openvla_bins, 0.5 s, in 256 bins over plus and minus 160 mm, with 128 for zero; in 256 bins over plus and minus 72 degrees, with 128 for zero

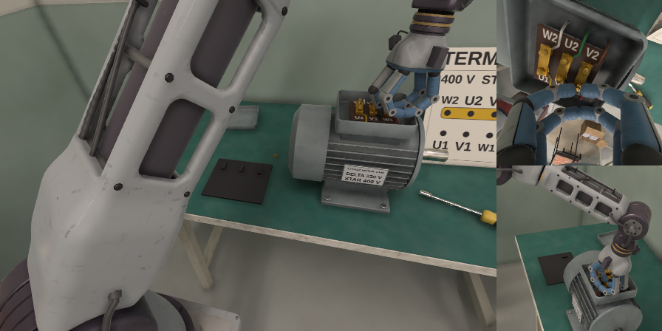R 297 -103 529, -6 83 55, 99 -2 15, 5, tips 19 -11 131, 18 9 130, -18 6 129, -18 -6 129. Base. Camera 535, -7 -73 -68

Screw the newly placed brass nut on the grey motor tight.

122 128 129 131 152 154 0 128 128 128 128 128 128 128 128 128 128 128 128 128 128 128
